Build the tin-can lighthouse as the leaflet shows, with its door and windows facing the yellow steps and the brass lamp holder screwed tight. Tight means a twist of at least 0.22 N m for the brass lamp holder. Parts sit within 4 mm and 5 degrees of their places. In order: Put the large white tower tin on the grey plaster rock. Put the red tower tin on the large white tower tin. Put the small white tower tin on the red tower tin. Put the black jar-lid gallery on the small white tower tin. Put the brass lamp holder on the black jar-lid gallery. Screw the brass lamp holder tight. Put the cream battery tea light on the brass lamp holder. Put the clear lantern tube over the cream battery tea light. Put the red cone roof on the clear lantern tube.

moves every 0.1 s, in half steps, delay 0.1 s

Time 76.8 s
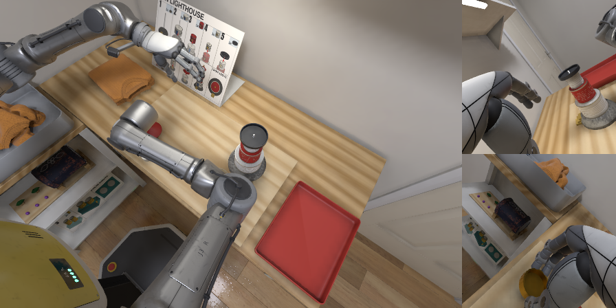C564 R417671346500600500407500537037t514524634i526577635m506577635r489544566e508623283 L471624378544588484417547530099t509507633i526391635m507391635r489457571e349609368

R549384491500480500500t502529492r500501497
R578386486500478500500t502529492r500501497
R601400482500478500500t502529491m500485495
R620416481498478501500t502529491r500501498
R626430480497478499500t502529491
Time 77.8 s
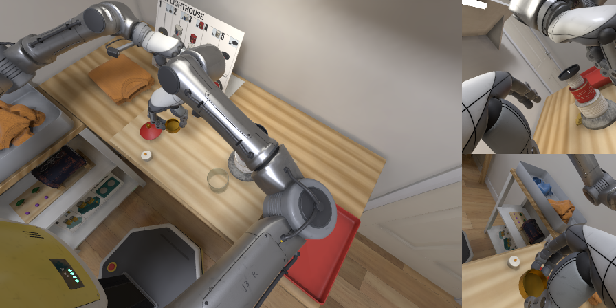C564 R471628339500600501400500501037t514524634i526577635m507577635r489547560e540595267 L471624378544588484417547530099t509507633i526391635m507391635r489457571e349609368

R634442477499480498500t502529492
R637452477499478498500t502529492e525456473
R640466478497478499500t502529491
R637482477497480499500t502529491e515464483
R625500478498484497500t502529491e513460484
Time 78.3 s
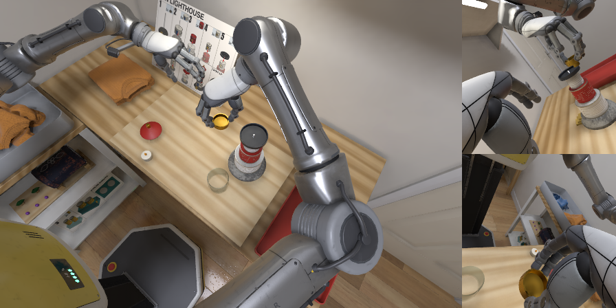C564 R507616334499600501402499481037t514523634i526576635m507577635r489547560e547585258 L471624378544588484417547530099t509507633i526391635m507391635r489457571e348609368

R591516484498488497500t502529492e508468487
R551526490t502529492e502480499
R523520494499496498500t502529491
Rt502529491
Rt502529491
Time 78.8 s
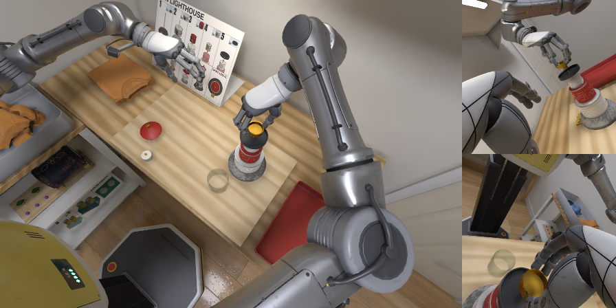C564 R524621331499600500404499474037t514523634i526576635m507577635r489547560e549580256 L471624378544588484417547530099t509507633i526391635m507391635r489457571e348609368

Rt502529492
Rt502529492
Rt502529491
R498500497t502529491
R497502495t502529491
R497506495t502529492
R499508496t502529492
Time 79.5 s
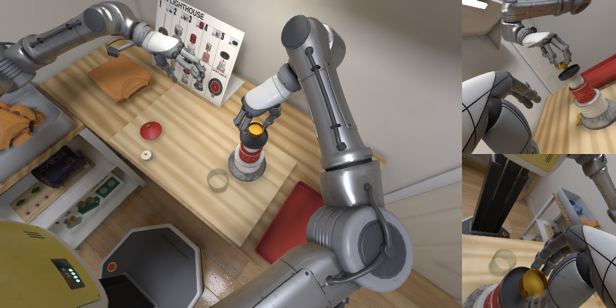C564 R523621331500600500404500474037t514524634i526576635m507577635r489547560e549581256 L471624378544588484417547530099t509507633i526391635m507391635r489457571e348609368

R499508496t502529491
R499506496t502529491
R499508498t502529491
R499508498t502529492
R499508496t502529492
